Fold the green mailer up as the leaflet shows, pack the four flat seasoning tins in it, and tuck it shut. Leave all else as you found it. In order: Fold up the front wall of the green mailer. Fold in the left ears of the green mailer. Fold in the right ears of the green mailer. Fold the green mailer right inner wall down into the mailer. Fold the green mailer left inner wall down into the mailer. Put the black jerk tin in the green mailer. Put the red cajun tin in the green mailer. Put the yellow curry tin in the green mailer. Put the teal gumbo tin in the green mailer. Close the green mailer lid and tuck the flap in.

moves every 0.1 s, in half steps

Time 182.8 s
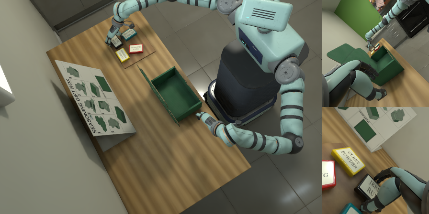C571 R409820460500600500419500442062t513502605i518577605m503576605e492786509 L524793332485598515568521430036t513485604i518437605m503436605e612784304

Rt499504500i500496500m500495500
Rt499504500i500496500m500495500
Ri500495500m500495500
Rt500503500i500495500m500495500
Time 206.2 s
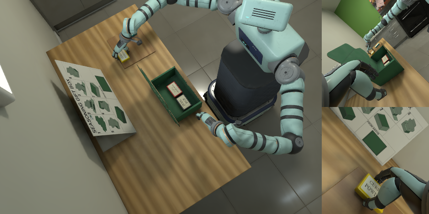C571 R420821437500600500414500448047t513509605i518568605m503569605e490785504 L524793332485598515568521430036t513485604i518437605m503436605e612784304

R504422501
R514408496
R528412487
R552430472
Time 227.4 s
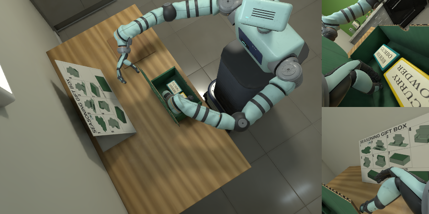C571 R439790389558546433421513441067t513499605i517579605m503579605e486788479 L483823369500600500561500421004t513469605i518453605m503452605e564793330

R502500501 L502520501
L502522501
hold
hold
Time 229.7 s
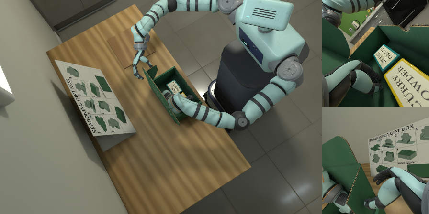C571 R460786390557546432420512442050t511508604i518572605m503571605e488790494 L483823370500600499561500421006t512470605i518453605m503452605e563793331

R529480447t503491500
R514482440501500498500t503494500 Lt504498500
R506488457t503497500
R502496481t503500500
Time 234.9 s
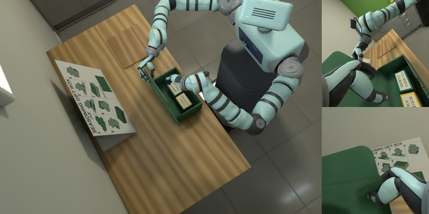C571 R462779378524548416404497472002t512524603i518538604m504538605e487782491 L494782372490599502585509447052t512493605i518428605m503428605e573771321

L506422489504468508500
R501508493501502498500m502480484 L503424487504466508500
L504422488505466509500
L500424487504468511500
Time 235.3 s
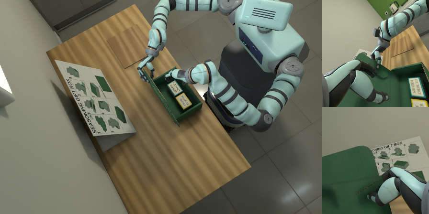C571 R462779378524548416404498472002t512524603i518538604m504538605e487782490 L495767370484599502594516468052t512493605i518428605m503428605e576759321

R504506495t503536482i496478486m503480483 L490428487503468510500
L471436488503466510500
Rm503479482 L449448490503466510500
L431460491504468508500
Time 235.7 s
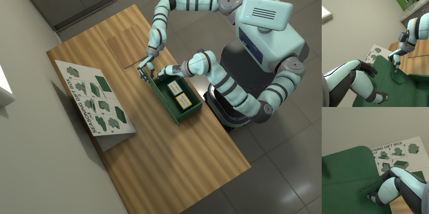C571 R462779378524548416404498472002t512524603i518538604m503538605e487782491 L486752368477597499597523496053t512493605i518428605m503428605e573749327

L416472490502470507500
L416490490501474508500
L434514496501480508500
Ri496479487m503478481 L457532499499488507500
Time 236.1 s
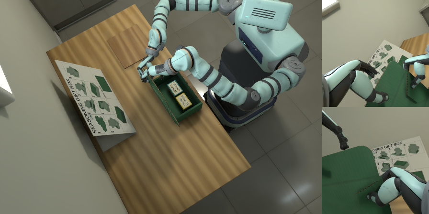C571 R462779378524548416404498472002t512523603i518538604m503538605e487782490 L471751367474596497596526513053t512493605i518428605m503428605e564747339

L480542500
L494540501
L500522500500500500500
hold
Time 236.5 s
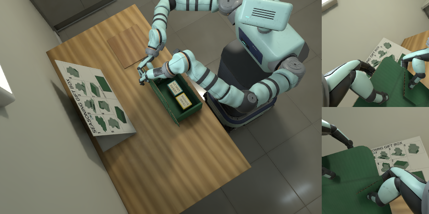C571 R462779378524548416404498472002t512523603i518538604m503538605e487782491 L467758367472596496595528515053t512493605i518428605m503428605e562751339

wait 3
Rt503535482i496480487
L501498496
hold
Ri497481488
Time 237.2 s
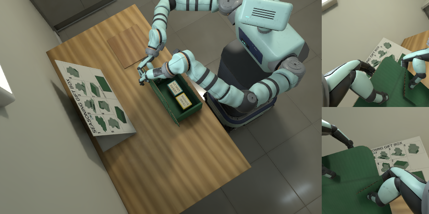C571 R462779378524548416404498472002t512524603i518538604m503538605e487782491 L467758367473596496595528515053t512493605i518428605m503428605e562751339

hold
hold
R498510493505502497500
R495512491506502492500 L504498498
R493512489506500492500 L512496504500502500500
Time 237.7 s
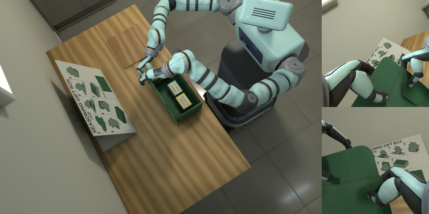C571 R461779377526549417404503472001t512524603i517538604m503538605e487782489 L468758367473596496595528514053t512493605i518428605m503428605e562751339

R495514491506500492500 L521494509500504500500
L527494511500504503500
Rt506537481i496475483m502486491 L529494512
L529496515500500503500
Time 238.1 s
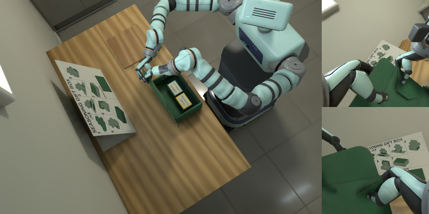C571 R461779377527549417404506472002t512523603i517537604m503538605e486781488 L473757370471596496595530512054t512493605i518426605m503428605e564751336

L529500518500500503500i500502500
L532508520500502503500
L535512520500502503500i501505500
L532518520499500504500i501507500
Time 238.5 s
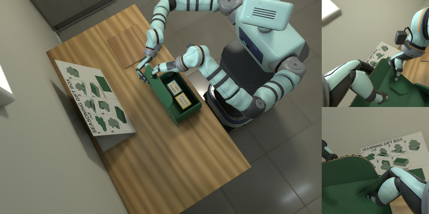C571 R461779377528549418404506471002t512523603i517536603m503538605e487781488 L480759375468594495594533512056t512493604i517423605m503427605e568750332

L529524518499500504500i501508501
L528532517500502503500i501509501
L524538514500502503500
L520544510500502503500i501509500
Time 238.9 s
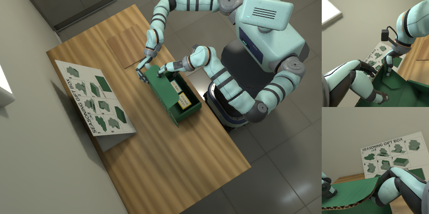C571 R461779377527549418404506472002t512523603i517536603m503538605e487781488 L485766378464593495592537512054t512493604i518426606m503427605e570753328

L513546506500502503500i501509500m500502500
L506546502
L501544498
L500530497m501504500
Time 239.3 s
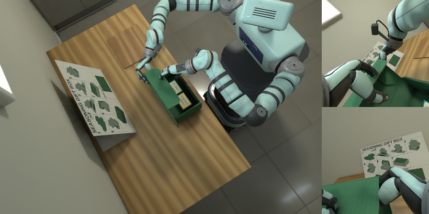C571 R461780377528549417404505471002t512523603i517537603m503538605e486781488 L487773379461592495591539512053t512493604i518431606m503424604e571757326

L497522498i500503500
L497518498501500496500i500502500m501507501
hold
Li499501499m501508501
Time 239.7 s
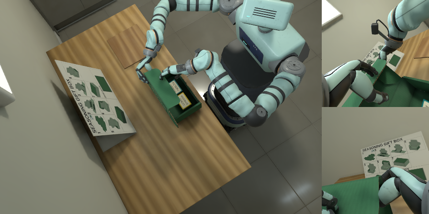C571 R461780377528548417404505471001t511523603i517536603m503538605e487782488 L487774379460592494591540512053t512493604i518431606m503424604e571758326

L495510496m501509501
L491488495503500492500i499500500
L486460492502500491500i500498500m501509501
L478440485502500491500i500497501m500507501
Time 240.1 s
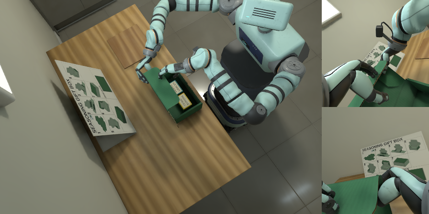C571 R460779377528548417404505471002t512523603i518537604m503538605e486781488 L485770378463593495592538512050t512493604i517431605m504430606e570755327

L475434477503500492500i500497500
L477440459509500495500m500501500
L486452438515498497500m500498500
R502510494 L509474418527496498500m500495499
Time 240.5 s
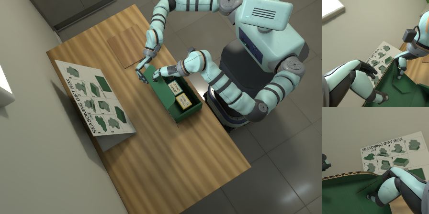C571 R460779377528549417404506472002t512523603i518537604m503538605e486781488 L480757368468595503594531516050t512493605i518428605m504433606e570751329

L530496407534496499500m500495499
R505510497501502506500 L543506404536494500500
R510510500498502509500 L546508406537494501500
R513508500495502509500 L543510409537496501500
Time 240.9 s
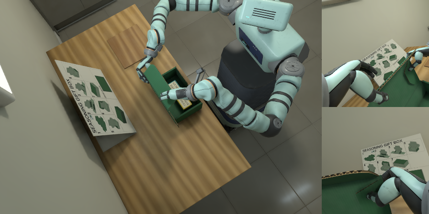C571 R461779377525549417404502472002t512523603i518537604m503538605e487781489 L489758348467590528593526527053t512493605i518428605m504429605e584758316

R513510500494502511500 L537514412537496498500
R512510501494500511500 L533524416537494498500
R512508501495500509500 L532532421537494498500
R508508499498502506500 L529540428538496500500
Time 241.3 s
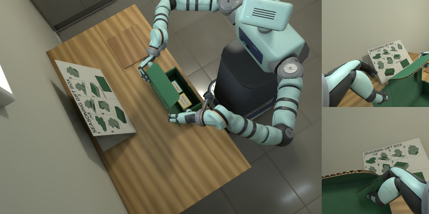C571 R463779379522547414404494472002t512523603i518537604m503538605e487784492 L496763331466579551592516537053t512493605i518428605m504428605e596767308

L525546433537496501500e542540482
L521548435536494500500
Rt504536482i496475482m502485490 L514550437537494498500
L490558449534496499500
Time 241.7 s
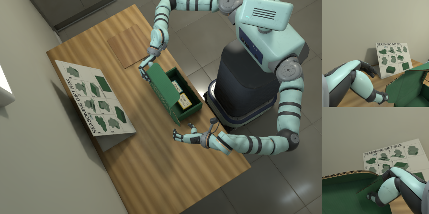C571 R463779379522547414404494472002t512523603i518537604m503538605e487784492 L499774317463562570590504543053t512493605i518428605m504428605e604776305

L464566462531496499500
L447566476528496499500
L444560494523496500500
L450542524
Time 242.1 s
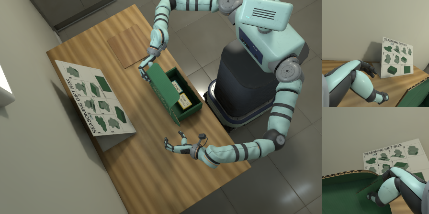C571 R463779378522547414404494472002t512524603i518537604m503538605e487784492 L489786313462548579589496545053t512493605i518428605m504428605e595786308

L461524546503498500500
L478508534
hold
L502498501
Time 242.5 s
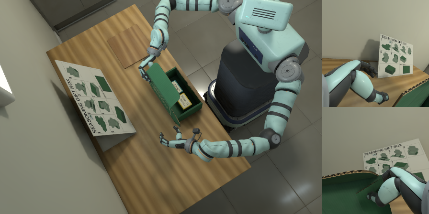C571 R463779379522547414404494472002t512524603i518537604m503538605e487784492 L484789320462547580589495546053t512493605i518428605m504428605e592788309

hold
L504500501
R502512494 L518498506500500503500
L533496513499502504500
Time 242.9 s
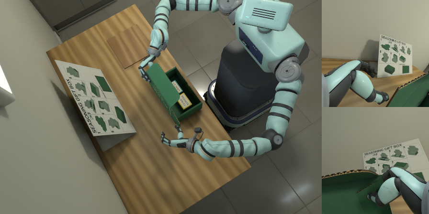C571 R463779379522547414404494472002t512524603i518538604m503538605e487784492 L487789321461547579589496546053t512493605i518428605m504428605e594789308

R504514495502500501500 L538498520498500503500
L533498526
Rt506537481i496475483 L528498532499500502500t500501500
L523498539t501503500
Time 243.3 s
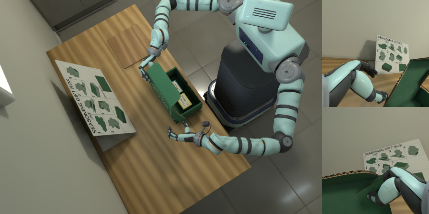C571 R464779379522547414404493472002t512524603i518538604m503539605e487784492 L494789327460547578588499547050t512491604i518428605m504428605e603788306

L515494545
L508488552500500500500t501504500
L495482555t502504500e490476500
L482478555503500500500t503504500
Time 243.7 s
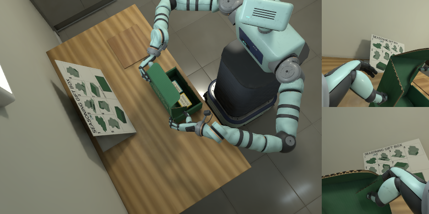C571 R463779379522547414404493472002t513524603i518538604m503539605e487784492 L494786338459547578588499547053t511493604i518428605m504428605e604785305

L468478551502500497500t503503500
L459478542502500497500
L473486522t503500500
L491494505t504499500
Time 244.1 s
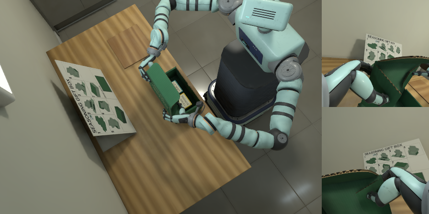C571 R463779379522547414404493472002t513524603i518538604m503539605e487784492 L488783345460547579589497546056t512496604i518428605m504428605e596782307

hold
Lt503498500
R505512497500500503500 L503500500499498502500t503500500i500497500m500496500
R516510502494494511500 L515504504491498511500t503503500i500495500m500494500
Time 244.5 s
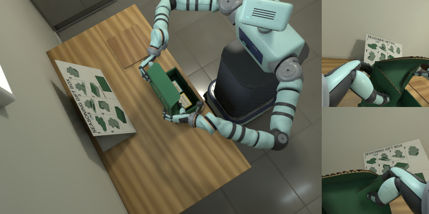C571 R464779379522546414405491471002t513524603i518538604m503539606e487784493 L488783346459547578588499547058t514497604i518426605m504427605e597782307

R527508511488488519500 L527506508485498522500t502503501
R532508515486484524500 L530506514483498528500
R532506518487482526500 L529504518482500529500
R530510516489482527500 L528506519482500529500
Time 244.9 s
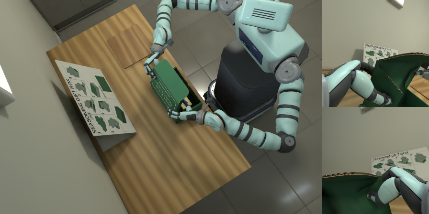C571 R470779383525542413412471461001t513524603i518538604m504538605e489789499 L494785348448547571585524546066t515501605i518423605m504423605e605785305

R529514515489482527500 L526508518482500529500t499499500
R527516514491482528500 L526510518482502529500t499498500
R526518513491482528500 L525514517484502530500t499498500
R527522511493482528500 L523516516484500530500
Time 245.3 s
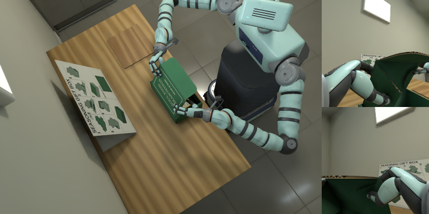C571 R476782386528541413427451453001t514524603i518538604m504538605e491792505 L500787352438544565577549541064t513500605i518423605m504423605e610796305

R527524511495484529500 L523516516481500531500
R526526513496484530500 L522518515481500531500t500498500
R523528510498486529500t504537480m502487492 L521520509485500529500
R512522504499492517500 L524512486492500517500
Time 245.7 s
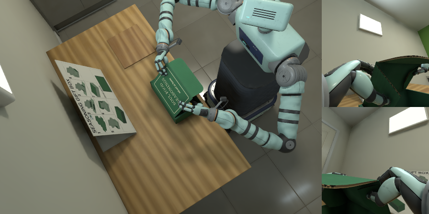C571 R481786389527544415444435449001t514523603i517537604m503537604e492791509 L505791354429538560565569533064t512499605i518423605m504423605e615812309

L528500464t501498500
L537480460501498498500
R504504498500498500500i496478485 L548458469501494496500
R507506501498500506500 L559438493499488492500t501500500
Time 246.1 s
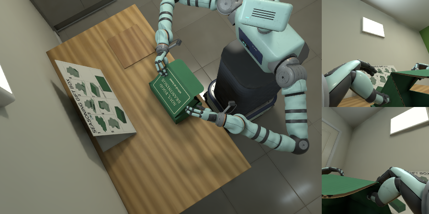C571 R481787389527544415446434448001t513523603i517536603m503537605e493791510 L514785346428539557565568535062t513497605i518423605m504423605e626804306

R510510503495500509500 L561430520500486487500t500501500
R509512505494500511500 L545436546501486486500e502462491
R508510503494500511500 L520450565500488490500e457478494
R506508502 L485474577499492494500
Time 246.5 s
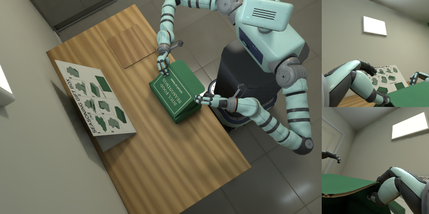C571 R483788390524543413450428451001t513523603i518536603m503537605e494797510 L522774354426545550566562541063t513498605i518423605m504423605e627797305

R503504500499500502500 L458496586
L448504589
L447506590
L449508587
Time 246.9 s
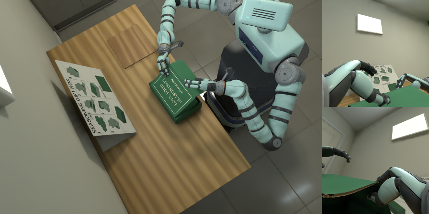C571 R483789390523542412451427452001t513523603i518536603m503537605e494798510 L511774374426546549566562542063t513498605i518423605m504423605e599805310

L454512581
R501502498 L469526549e452528536
L483540515
L485544493
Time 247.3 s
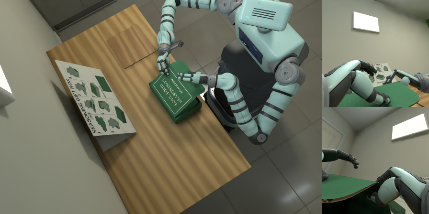C571 R483789390524542412451427452001t513523603i517536603m503537605e494799510 L503781385426546550567562542063t513498605i518423605m504423605e586812319

L478540485
L469532478
L466522476t498500500
L478510483t497498500
